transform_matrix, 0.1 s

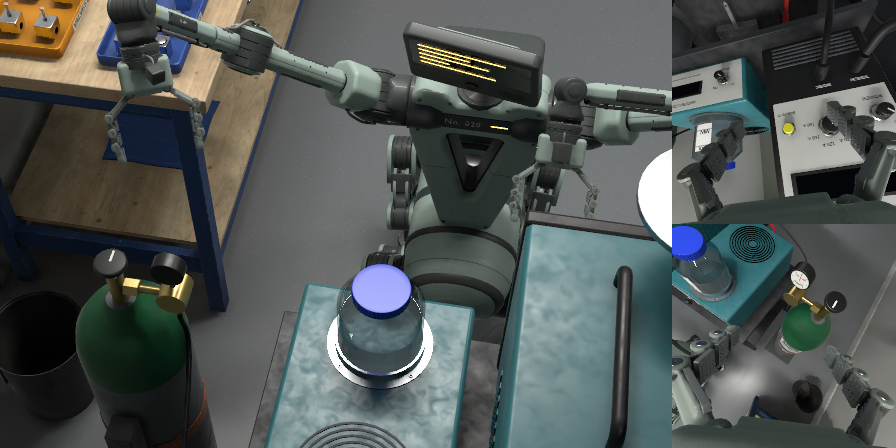R 548 -501 1118, 55 25 -80, 41 -91 0, 116. L 416 159 909, 72 -1 -69, 1 100 0, 113. Camera 1672 39 2500, -59 -13 -79, -19 98 -2
right matrix: 0.729 0.414 0.545 0.548 0.333 -0.910 0.246 -0.501 0.598 0.003 -0.801 1.118; gripper: 0.116
left matrix: -0.693 0.005 0.721 0.416 0.002 1.000 -0.006 0.159 -0.721 -0.002 -0.693 0.909; gripper: 0.113

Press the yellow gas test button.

right matrix: 0.728 0.415 0.545 0.548 0.334 -0.910 0.246 -0.501 0.598 0.003 -0.801 1.118
left matrix: -0.705 0.005 0.709 0.413 0.003 1.000 -0.005 0.160 -0.709 -0.002 -0.705 0.909; gripper: 0.116
